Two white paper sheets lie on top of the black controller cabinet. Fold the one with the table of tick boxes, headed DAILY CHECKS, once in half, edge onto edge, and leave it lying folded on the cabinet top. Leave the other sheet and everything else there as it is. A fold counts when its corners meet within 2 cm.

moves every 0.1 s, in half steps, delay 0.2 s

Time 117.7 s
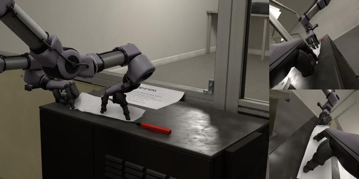C515 R482629648499599512418493557096t515488623i526602626m505606626r489540566l473538560e446568579 L439631673552582475427558536000t521456580i520452625m505457574r489460566l473462560e351579638

R494508495495490493500
R494508495497494495500 Li500503499
R495506496498496499500
R498506496497498500500 Li500503499
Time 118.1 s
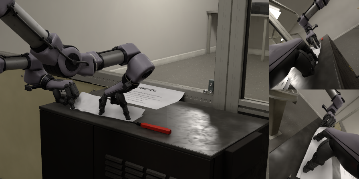C515 R481630647502600510413497550096t515488623i526602626m505606625r489540566l473538560e445568580 L439631673552582475427558536000t521456580i520452625m505457574r489460566l473462560e351579638

hold
hold
hold
L489490504
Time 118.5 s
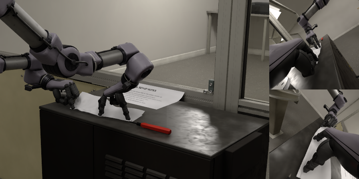C515 R481630647502600509413498549096t515489623i526602626m505606625r489540566l473538560e445567581 L439631673552582474427558536000t521456580i520453625m505457574r489460566l473462560e351579638

L478474508502500501500
L467458511504498508500
L460448513507496516500i500499500
L456440515510496522500i500498501
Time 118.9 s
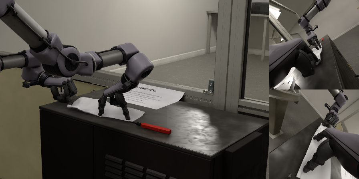C515 R481630647502600509413498549096t515489623i526602626m505606625r489540566l473538560e446567581 L435625675550584476425555536000t521456580i520455624m505457574r489460566l473462560e348582635

L457442517509496523500i500498501
L473460511506498515500i500498501
hold
L498500499
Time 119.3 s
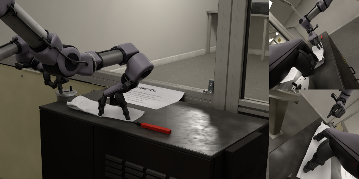C515 R481630647502600509413498549096t515488623i526602626m505606625r489540566l473538560e446567581 L427615678538591483417541537000t521456580i520453624m505457574r489460566l473462560e344584632

L500500500500500500500
L506500500
L537502502500494500500
L570506507500488500500
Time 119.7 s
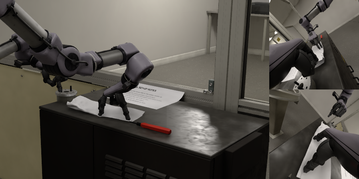C515 R481630647502600509413498549096t515488623i526602626m505606625r489540566l473538560e446567581 L427614678537591483417541537000t521456580i520453624m505457574r489460566l473462560e345584632

L584506508500488500500
L580510510502488501500
L572522508
L560532503
